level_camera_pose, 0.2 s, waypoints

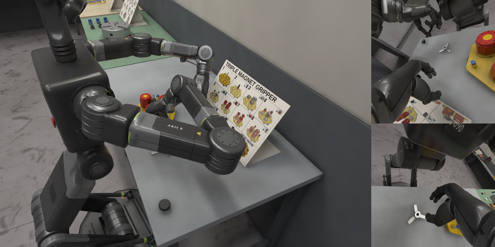R -114 630 719, -1 100 -1, -97 -1 23, 38, tips 14 20 124, 24 74 125, 6 73 126, -10 40 66, -22 39 59. L 44 646 902, 0 100 0, 31 0 95, 44, tips 15 -17 124, 24 -76 126, 6 -76 125, -10 -40 66, -21 -39 60. Base. Camera 1597, 0 65 76, 100 0 0
R471658430499600499403499523038t500500500i500500500m500500500r500500500l500500500 L511662476500600500531500595044t500500500i500500500m500500500r500500500l500500500 B500500500

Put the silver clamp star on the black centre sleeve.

R475659417499600498405499531038i500501499l501500500 L507663467500600500546500589045
